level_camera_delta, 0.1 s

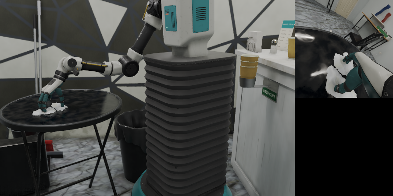R -464 407 1213, -2 100 -1, -65 -2 -76, 83, tips 15 -3 124, 24 94 125, 7 95 125, -10 40 66, -21 39 60. Base. Camera 1119, 0 29 96, 100 1 0

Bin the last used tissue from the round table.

R500504501499500500487t500508500i500494500m500496500r500500500l500500500 B500500500
